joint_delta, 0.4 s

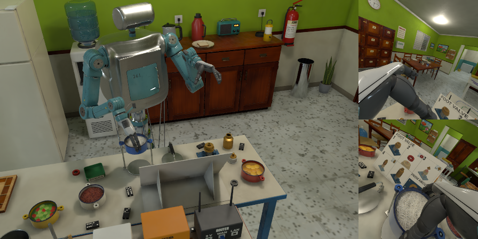R joints -3 17 -7 133 8 -85 35, 390 -221 179, 6 21 -98, 97 -24 1, 96, tips 16 -17 120, 22 112 119, 4 111 123. L joints 32 16 -17 139 1 -93 87, 504 158 458, 66 -57 -50, -71 -69 -14, 96, tips 15 12 123, 21 -106 124, 4 -106 125. Torso joints 409. Base. Camera 1506 -727 1097, -69 48 -54, 59 81 -2

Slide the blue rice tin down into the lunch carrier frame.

R453491491419476626494500t498526504i497468506m503474502 L500500500500500500500500 B500500500
